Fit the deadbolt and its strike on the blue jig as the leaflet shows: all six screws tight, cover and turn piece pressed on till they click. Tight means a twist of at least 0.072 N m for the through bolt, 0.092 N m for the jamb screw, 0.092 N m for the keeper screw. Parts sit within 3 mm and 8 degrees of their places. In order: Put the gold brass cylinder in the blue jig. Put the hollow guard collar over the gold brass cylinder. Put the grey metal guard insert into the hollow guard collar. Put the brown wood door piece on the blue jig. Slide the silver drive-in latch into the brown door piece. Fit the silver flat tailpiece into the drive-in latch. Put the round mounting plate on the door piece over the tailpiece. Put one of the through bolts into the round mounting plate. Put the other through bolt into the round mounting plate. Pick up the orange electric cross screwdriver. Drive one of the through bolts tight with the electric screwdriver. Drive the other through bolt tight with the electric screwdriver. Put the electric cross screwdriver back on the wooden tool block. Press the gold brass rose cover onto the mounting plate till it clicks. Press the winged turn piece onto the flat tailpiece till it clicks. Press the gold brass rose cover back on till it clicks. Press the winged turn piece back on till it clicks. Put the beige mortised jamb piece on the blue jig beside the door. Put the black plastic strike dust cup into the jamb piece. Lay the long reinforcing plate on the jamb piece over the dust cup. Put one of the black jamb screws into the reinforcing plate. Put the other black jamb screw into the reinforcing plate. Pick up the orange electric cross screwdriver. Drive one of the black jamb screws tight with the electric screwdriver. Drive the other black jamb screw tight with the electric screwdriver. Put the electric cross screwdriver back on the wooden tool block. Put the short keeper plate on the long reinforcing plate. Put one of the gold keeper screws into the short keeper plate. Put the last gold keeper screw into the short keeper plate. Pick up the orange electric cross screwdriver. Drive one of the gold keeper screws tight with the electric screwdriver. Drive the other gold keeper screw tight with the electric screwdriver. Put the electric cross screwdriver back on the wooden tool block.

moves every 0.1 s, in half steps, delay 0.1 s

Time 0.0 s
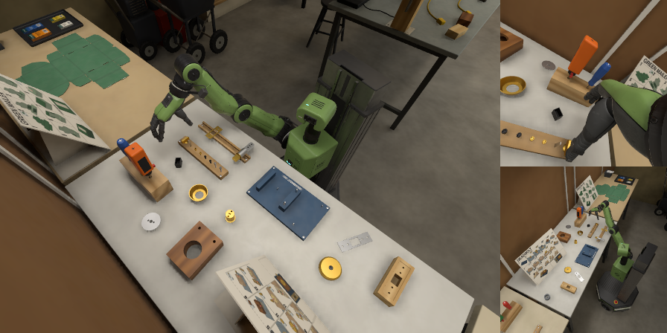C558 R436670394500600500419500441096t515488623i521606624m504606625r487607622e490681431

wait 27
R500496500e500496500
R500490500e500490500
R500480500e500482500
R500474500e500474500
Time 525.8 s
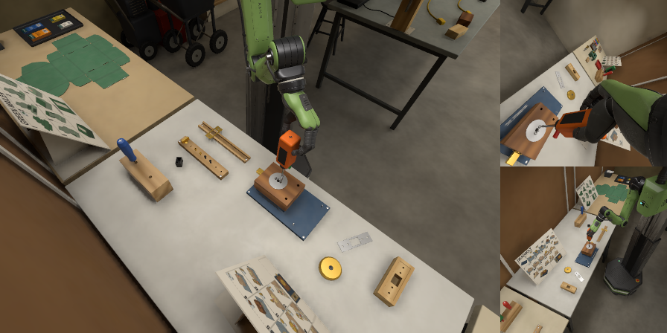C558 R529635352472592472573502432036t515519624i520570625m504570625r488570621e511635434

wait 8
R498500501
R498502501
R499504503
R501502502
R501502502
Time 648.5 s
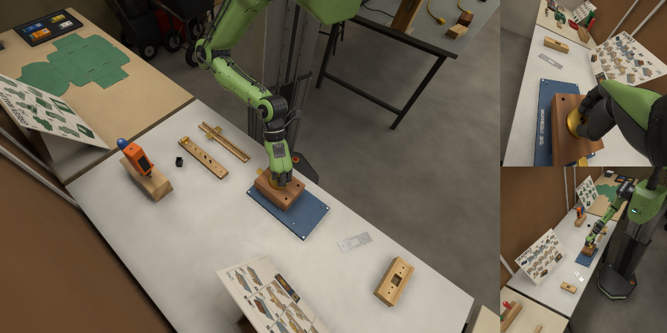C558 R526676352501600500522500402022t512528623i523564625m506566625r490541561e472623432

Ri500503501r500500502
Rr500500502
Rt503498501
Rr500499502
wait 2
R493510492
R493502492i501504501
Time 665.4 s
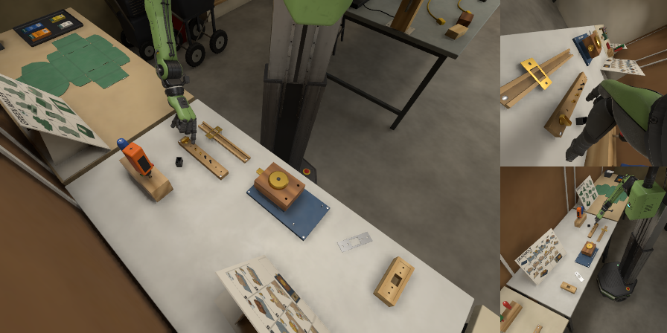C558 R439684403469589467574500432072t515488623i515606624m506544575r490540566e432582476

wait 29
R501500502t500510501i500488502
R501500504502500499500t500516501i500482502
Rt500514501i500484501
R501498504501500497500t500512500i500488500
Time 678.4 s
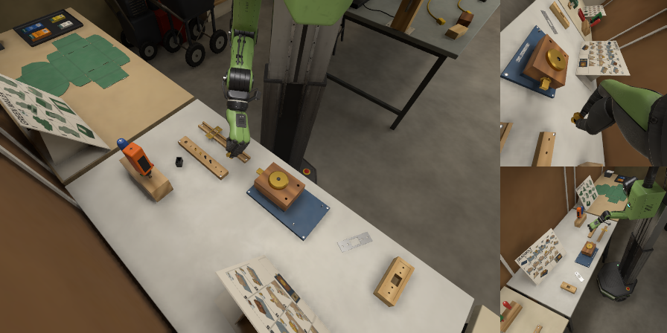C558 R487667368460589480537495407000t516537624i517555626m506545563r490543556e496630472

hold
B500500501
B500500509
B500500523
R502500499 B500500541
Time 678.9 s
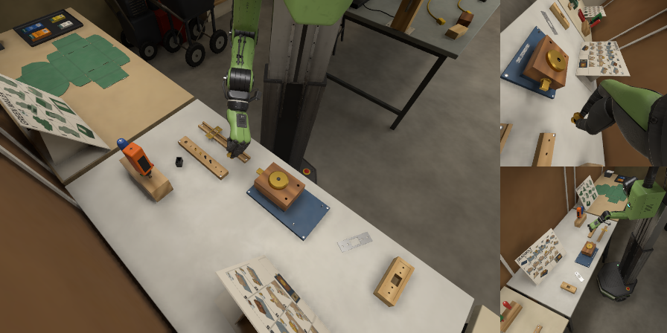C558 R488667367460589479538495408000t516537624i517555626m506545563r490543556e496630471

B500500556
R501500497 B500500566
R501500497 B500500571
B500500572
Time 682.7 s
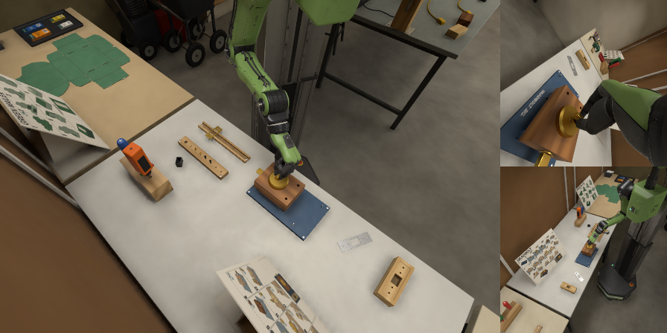C558 R524673351471590467570496428000t516537624i517555626m506545563r490543556e493630450

R500502500
hold
R500504500
hold
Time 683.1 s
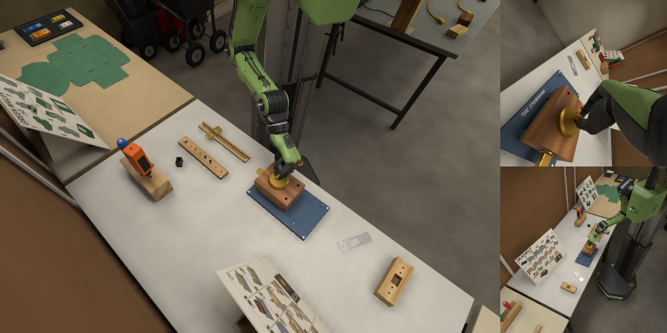C558 R524673351471590467570496428000t516537624i517555626m506545563r490543556e493630450

R500506500
hold
R501508502
R499508503
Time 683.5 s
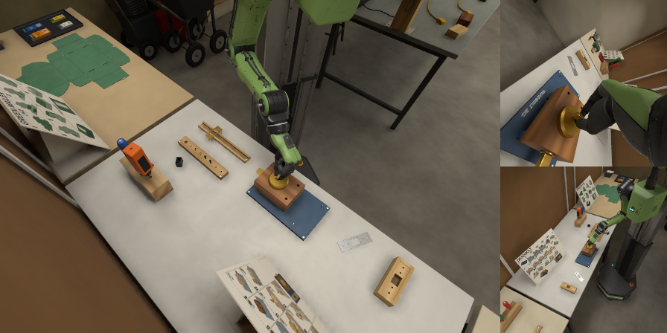C558 R525673351471590466570495429000t515538624i517555626m506545563r490543556e493630451

R498510501
R498510501503500501500t502508498i501488496
hold
R499510503
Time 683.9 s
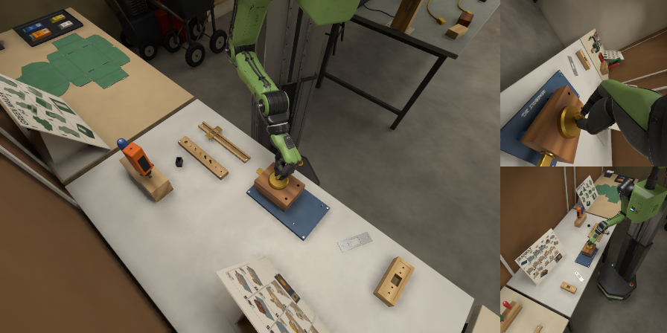C558 R525674351471590466570496429000t515538624i516556626m506545563r490543556e493630450

hold
hold
R496508501
hold
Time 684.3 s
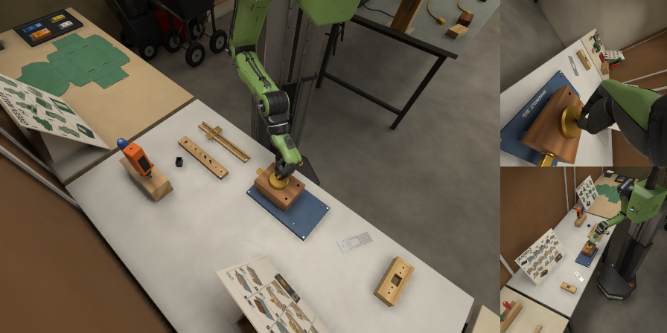C558 R525674351471590467570496429000t515538624i516556626m506545563r490543556e494630450

hold
hold
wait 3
R496506501
R496502501
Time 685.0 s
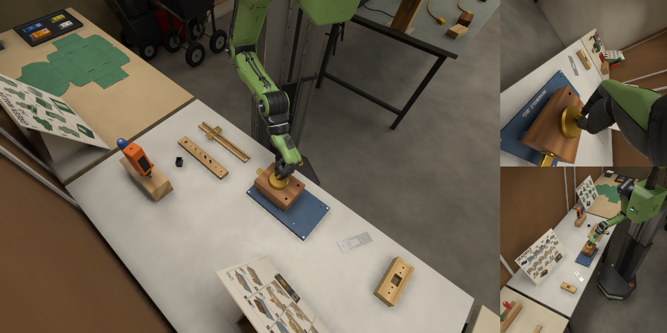C558 R525674351471590467570496429000t515538624i516556626m506545563r490543556e493630450

R496500501
R498498501
hold
hold
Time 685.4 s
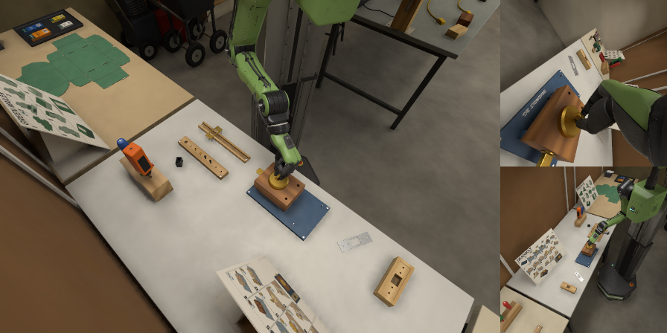C558 R525674351471590467570496429000t516537624i516555626m506545563r490543556e493630450

hold
hold
hold
hold
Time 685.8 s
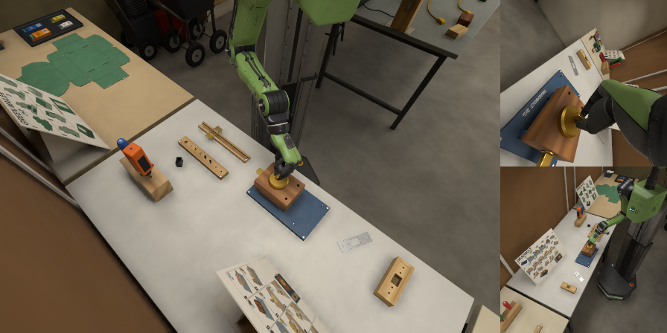C558 R525674351471590467570496429000t516537624i516555626m506545563r490543556e493630450

hold
hold
R500500500
R500498500
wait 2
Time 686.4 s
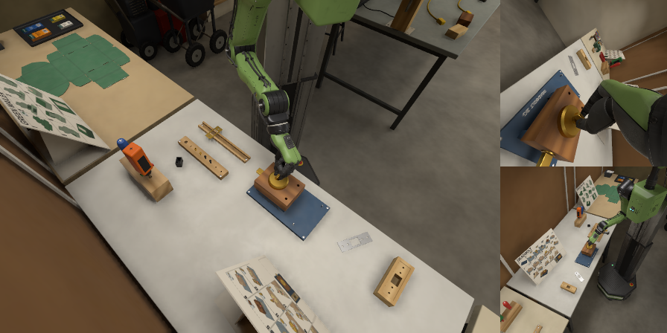C558 R525673351471590467570497429000t516537625i516555626m506545563r490543556e493630450

hold
hold
R502500499
hold
hold
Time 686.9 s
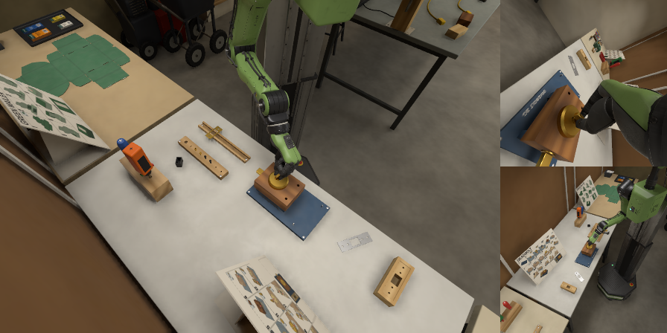C558 R525673351471590467570496429000t516537625i516555626m506545563r490543556e494630450

hold
hold
R500498500t500510497
R500496500
hold
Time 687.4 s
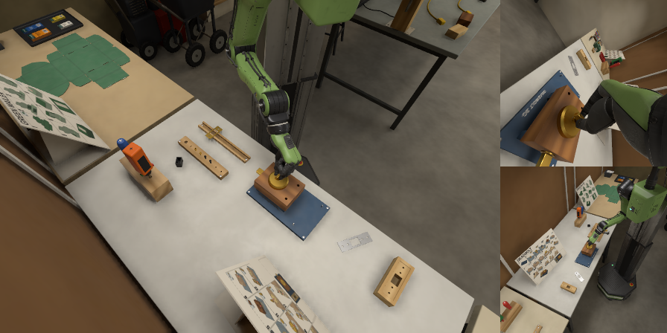C558 R525673351471590467570496429000t516537625i516555626m506545563r490543556e493630450

R502500499
hold
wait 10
R501502502
hold
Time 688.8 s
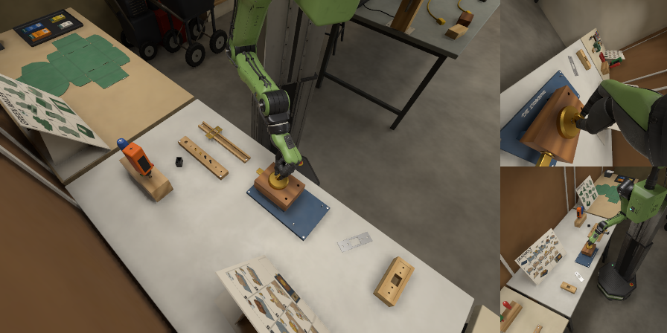C558 R525673351471590467570496429000t516537625i516555626m506545563r490543556e494630450

R500504500
hold
hold
hold
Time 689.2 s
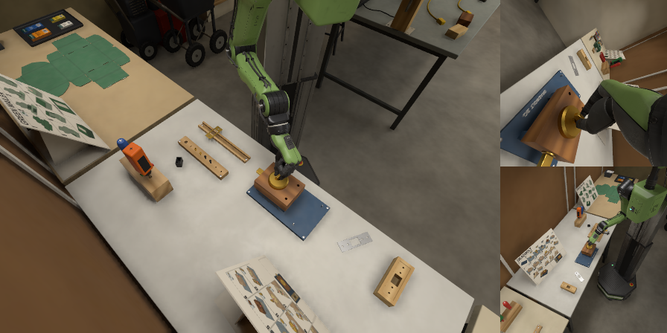C558 R525674351471590467570496429000t516537625i516555626m506545563r490543556e494630450

hold
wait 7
R501502502
hold
R500504500
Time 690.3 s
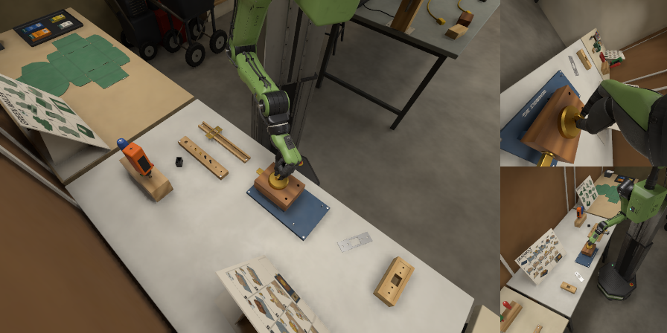C558 R525674351471590467570496429000t516537625i516555626m506545563r490543556e494630450

hold
hold
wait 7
R502502499
R502504499
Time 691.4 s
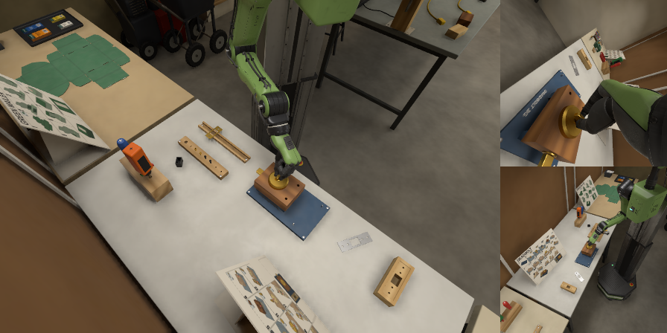C558 R525674351471590467570496429000t516537625i516555626m506545563r490543556e494630450

R500504500
R501504502
R501504502
R501504502
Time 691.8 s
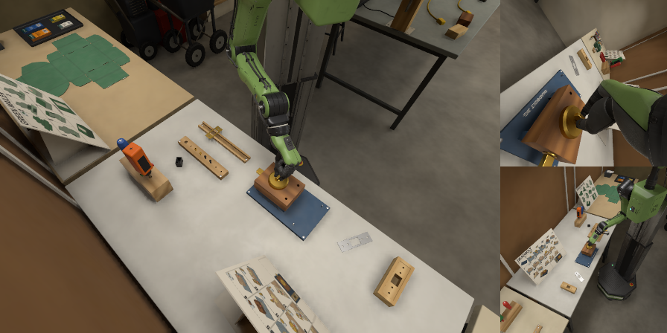C558 R525675351471590467570496429000t515537625i516555626m506545563r490543556e494630450

R500504500
hold
hold
hold
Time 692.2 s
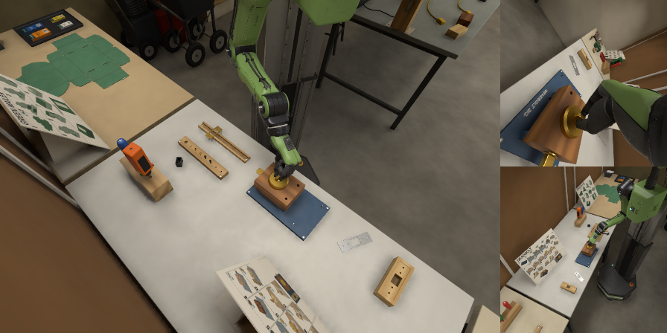C558 R525675351471590467570496429000t515536625i516555626m506545563r490543556e494630450

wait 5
Rt500508497i501492497
Rt500503499i500497499
Rt500499500i500501500
Rt500498500i500502500
Rt500497500i499503500
Rt500496500i499504500
Ri499505500m500499505r500498504
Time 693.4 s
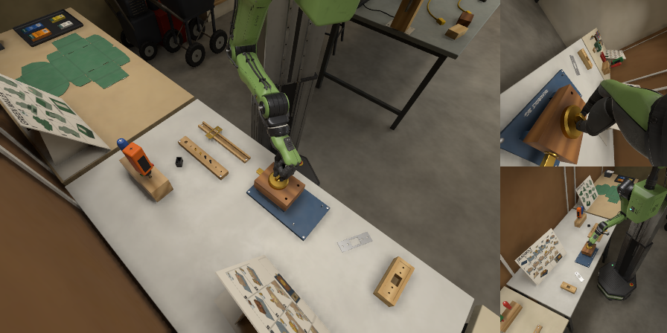C558 R525676351471590467570496429003t514533625i516557626m506545563r490543556e494630450

Rt501499500m500499504r500497506
Rt501501500i500502500m500499507r500498508
hold
Rm500501504r500500504
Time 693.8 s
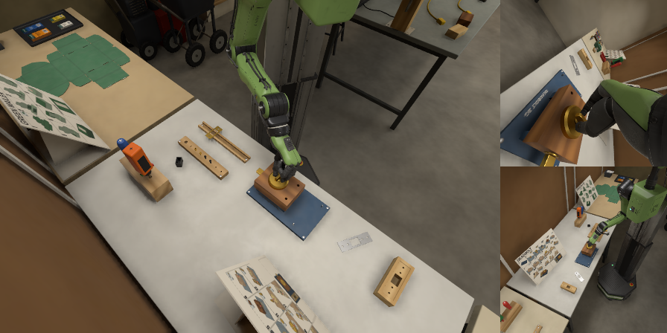C558 R525676351471590467570496429006t515532625i515561626m506544569r490540563e494630450

Rm500500502
Rm500500502
Rm500500502r500500501
Rm500500502
Rm500500502
R500490500
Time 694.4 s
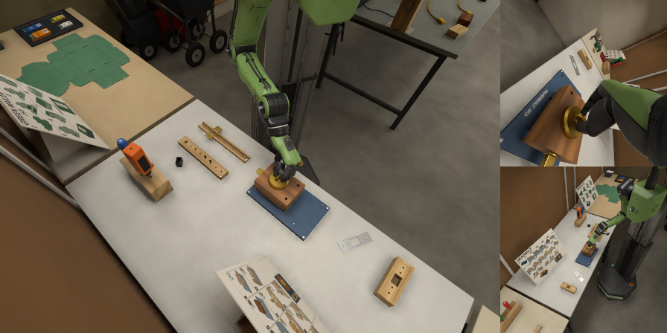C558 R525676351471590467570496429005t515532625i516561626m506544573r490540566e494630450

R499478503
R499472503
R501472502
R500482500
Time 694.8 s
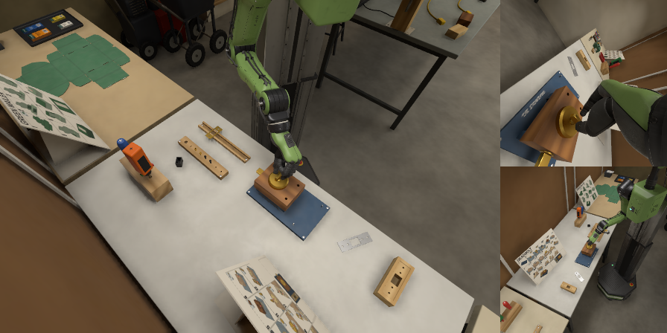C558 R525671352471590467570496429005t515532625i516561626m506544574r490540566e493630451

hold
hold
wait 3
R501500497
hold
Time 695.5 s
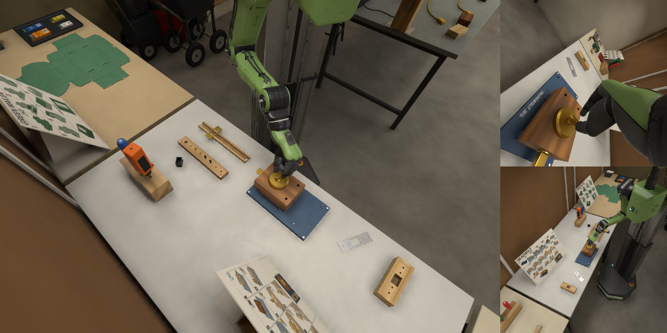C558 R525670352471590467570496429005t515532625i516561626m506544574r490540566e493630450

hold
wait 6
Rt500506500i501494500
hold
Rt500506500i501494500
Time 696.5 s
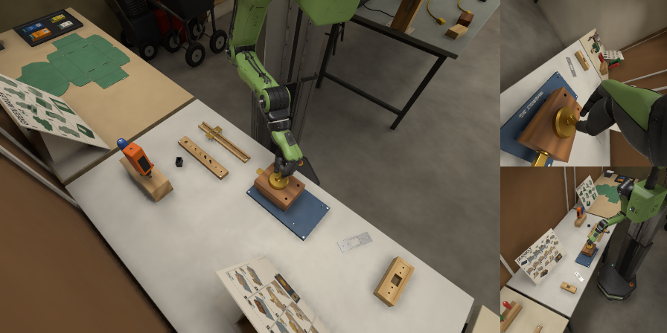C558 R525670351471590467570496429000t515536625i516557626m506544574r490540566e493630450

Rt500506500i500494500
Rt500506500i500495500
Rt500509497i501490497m500500499r500500499
Rt502521491i504478490m500500497r500500497
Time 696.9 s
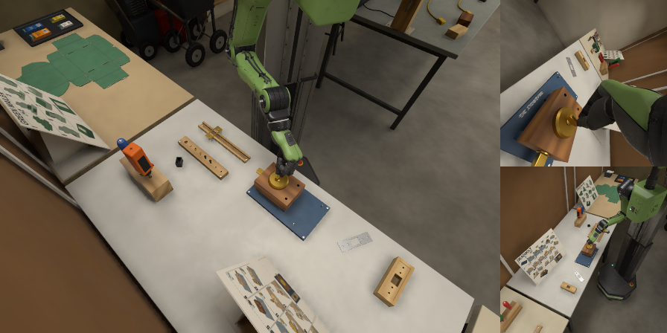C558 R525670351471590467570496429000t515541625i517552626m506544574r490540566e493630450

Rt503525489i505476489
Rt503523491i504480491m500500497r500500497
Rt505537480i507465479m500500497r500500497
Rt504532484i506470483m500500497r500500497
Rt504525489i505476488m500500497r500500497
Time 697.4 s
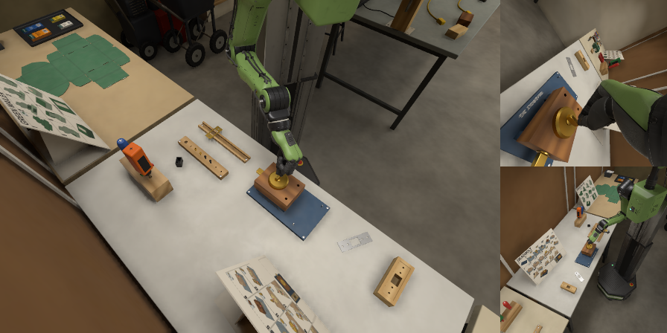C558 R525670351471590467570496429000t513543624i517550625m507544570r490541561e493630450

Rt505520492i503481491m500500497r500501498
Rt506528486i505472485
Rt506530485i506471484m500501498r500501499
Ri505470484m500501498r500501498
hold
Rt507527487i505473485m500500499
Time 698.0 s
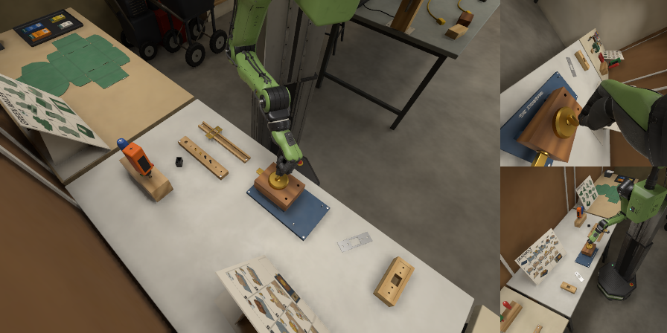C558 R525670351471590467570496429000t511544624i517550625m507545565r490542558e493630450

R500502500t505502500i500499500m500499502r500500502
R500504500t505506498i500495498m500499504r500499504
R500506500t507527487i505473486m500499503r500499503
R500506500t505522491i504478490m500500501r500499500
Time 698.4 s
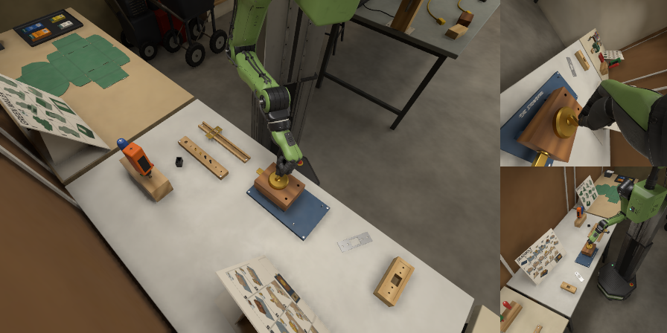C558 R525670351471590467570496429000t512541625i517550625m507544567r490542560e493630450

R500506500t503504500i500499500m500500501r500500501
R501506502t505508498i501494498m500500502r500500502
R501506502t506520492i503482492r500500502
R500506500t505524490i504477490m500500499r500500499
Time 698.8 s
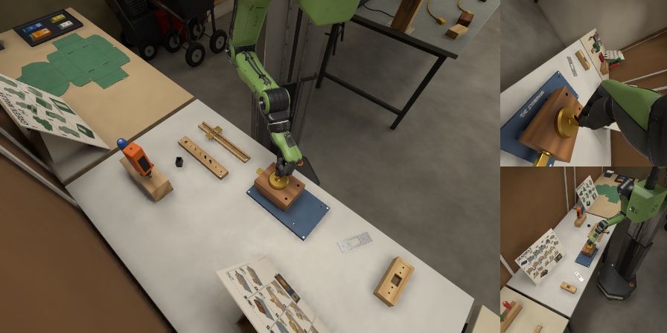C558 R525671351471590467570496429000t512542625i517551626m507544569r490541561e494630450

R500506500t506522491i504479490
R500508500t505510497i501489496m500500498
Rt505499501i499502501m500500502r500500501
Rt506509497i501492497r500500502
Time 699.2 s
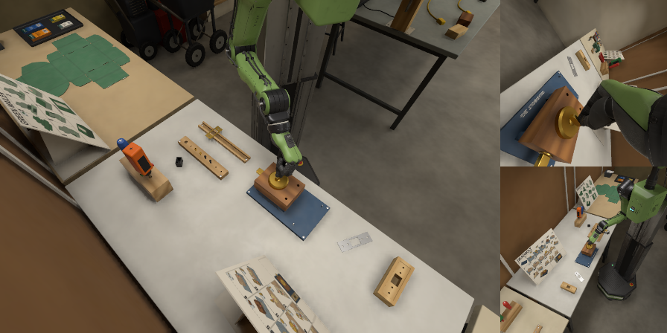C558 R525672351471590467570496429000t509544624i517549625m507544568r490541560e494630450

R498506501t505501500i500501500m500500503r500500503
Rm500500503r500499503
Rm500500503r500499503
hold
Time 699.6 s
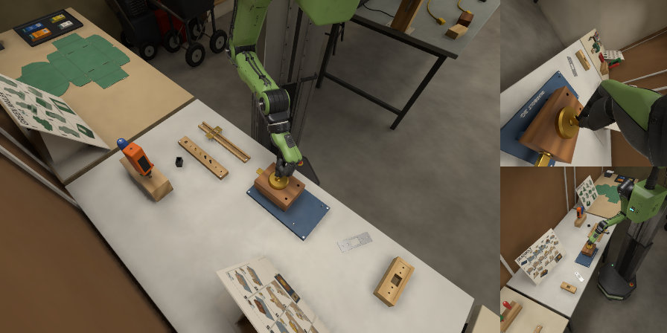C558 R525672351471590467570496429000t511540625i517549625m507544572r490540564e494630450

Rm500500502
Rr500500501
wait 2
R498510501
R498512501
hold
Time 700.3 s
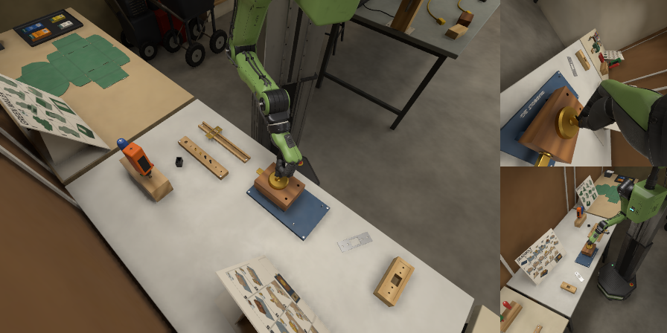C558 R525672351471590466570496429000t511540625i517549625m507543574r490540566e494630450

hold
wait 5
R498498501
R498488501
R500488500
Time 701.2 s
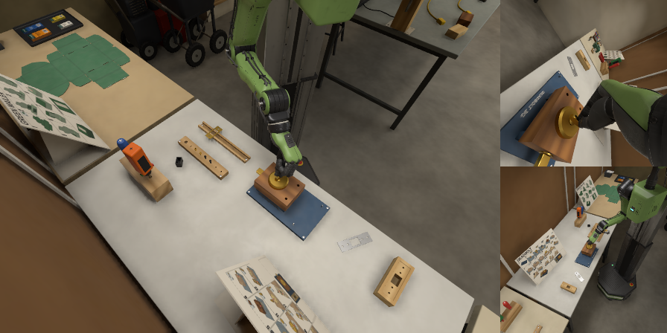C558 R525672351471590467570496429000t511540625i517549625m507543574r490540566e494630450

hold
hold
hold
hold
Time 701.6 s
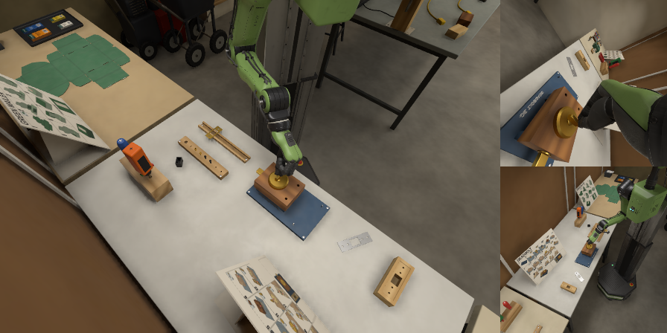C558 R525670351471590467570496429000t511540625i517549625m507543574r490540566e494630450

hold
hold
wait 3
Rt503501500i499503501
Rt504496499i499508501
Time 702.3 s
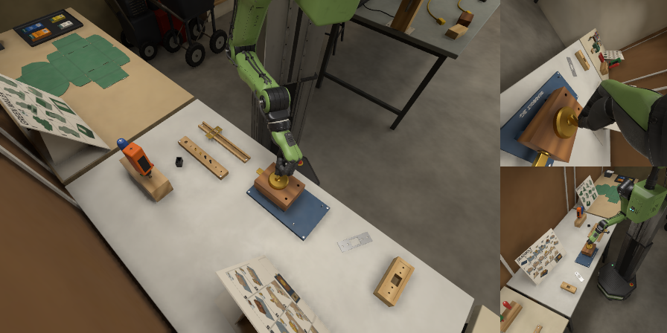C558 R525670351471590467570496429000t511540625i517549625m507543574r490540566e494630450

Rt503493499i498512500
Rt502493500i498513501
Rt500495500i499507499
hold
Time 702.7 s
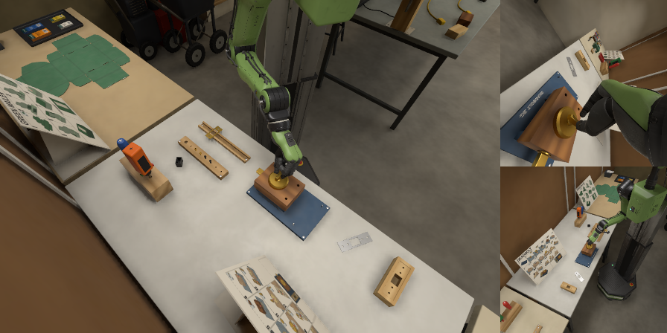C558 R525670351471590467570496429005t515533625i515562626m507544574r490540566e493630450

hold
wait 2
R500504500
R500510500
R500514500
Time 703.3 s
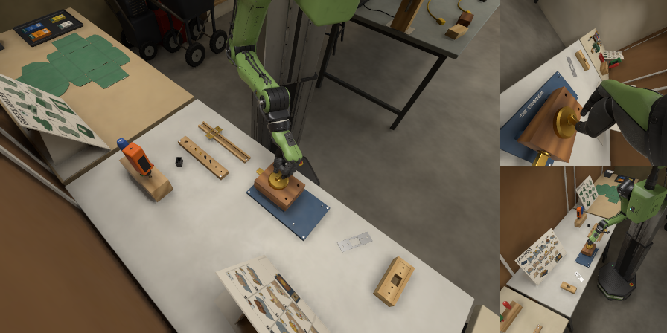C558 R525671351471590467570496429006t515532624i515562626m507544574r490540566e494630450

R500514500
R502512499
R500510500
R500506500
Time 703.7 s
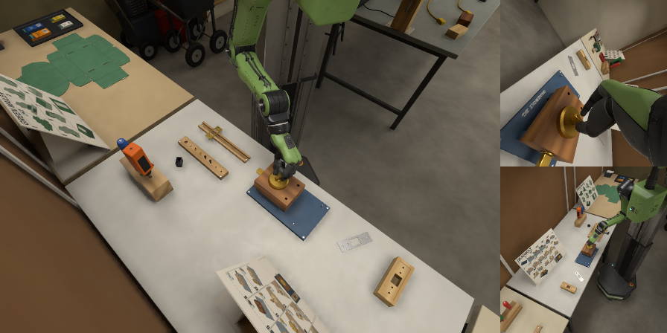C558 R525674351471590467570496429006t515532624i515562626m507544574r490540566e494630450

hold
hold
hold
Rt500506500i500495500
hold
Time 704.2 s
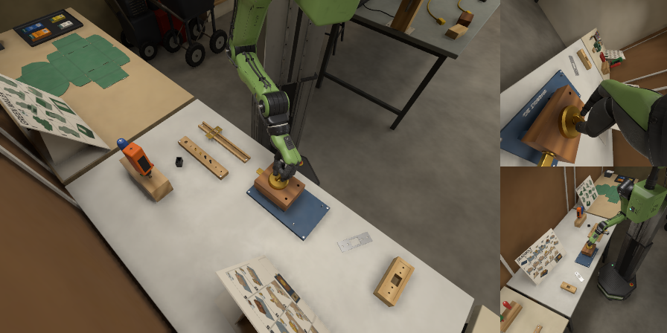C558 R525674351471590467570496429004t515533624i515561626m507544574r490540566e494630450

Ri501494500
Rt501500500i501494500
Ri501494500
Rt500504499i500497499
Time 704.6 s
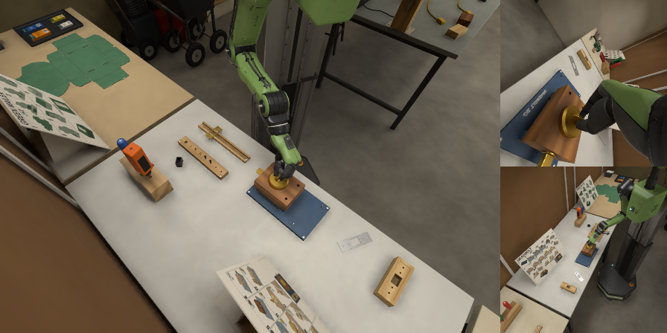C558 R525674351471590467570496429000t515535625i516555627m507544574r490540566e494630450

Rt501509497i501494497m500500497r500500498
Ri501495497r500500497
Rt501510498i501494498m500500497
Rt500508498i501493498m500500497r500500497
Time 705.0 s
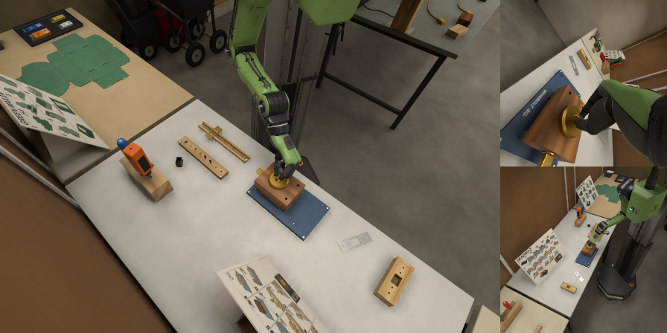C558 R525674351471590467570496429000t515537624i516555626m507544571r490540563e494630450

Rm500500497r500500497
hold
Rt501508498m500500497r500501498
hold
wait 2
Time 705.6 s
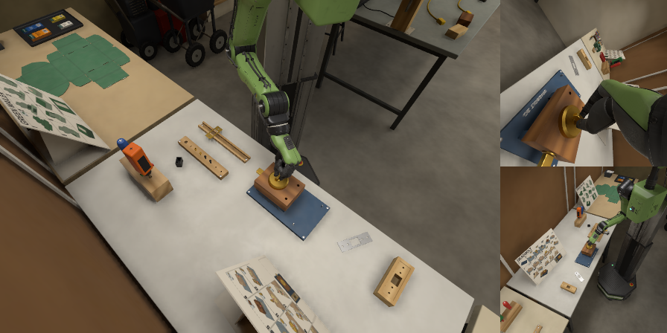C558 R525674351471590467570496429000t515537625i516555626m507544567r490541560e494630450

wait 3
R501498497
R501496497
R501494497
hold
R500496500
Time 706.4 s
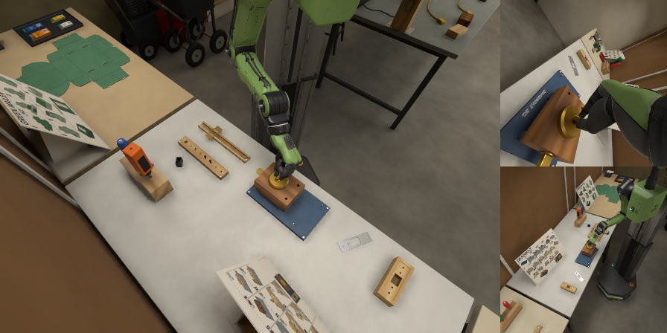C558 R525673351471590467570496429000t515536625i516555626m507544566r490541559e494631450

hold
hold
hold
hold
hold
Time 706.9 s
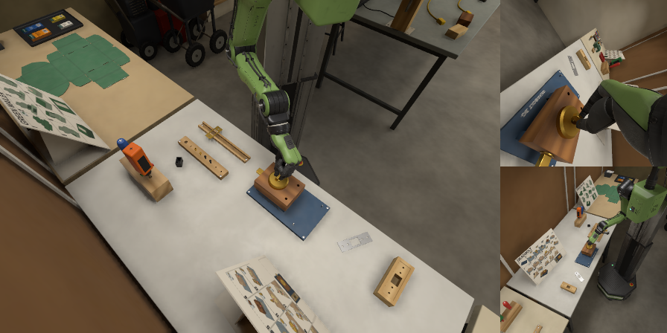C558 R525673351471590467570496429000t515537625i516555626m507544566r490541559e494631450

hold
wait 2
R500498500
R500490500e501490502
R500484500
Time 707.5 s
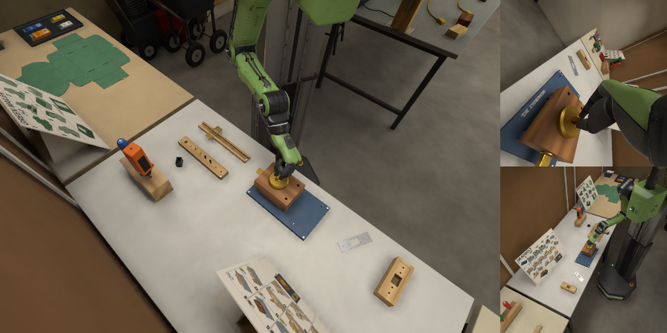C558 R525673351471590467570496429000t515537625i516555626m507544566r490541559e494630450

R500488500e501486502
hold
hold
hold
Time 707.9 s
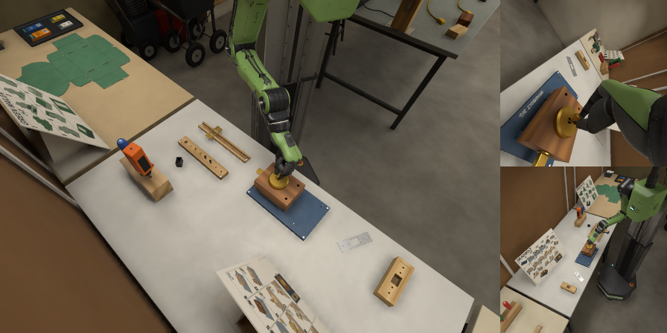C558 R525671351471590467570496429000t515537625i516555626m507544566r490541559e494628450

hold
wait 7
R503502501
R503504501
R501506502
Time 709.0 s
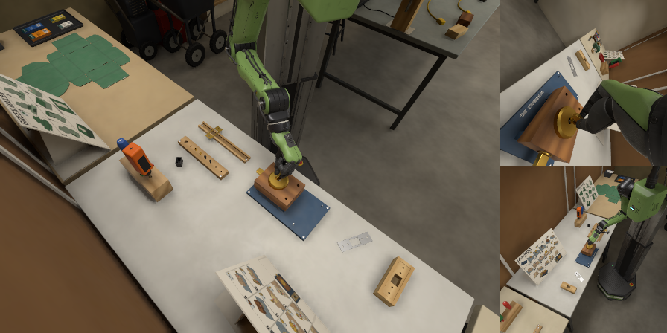C558 R525672351471590467570496429000t515537625i516555626m507544566r490541559e494628450

hold
hold
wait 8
R500502500
R500504500
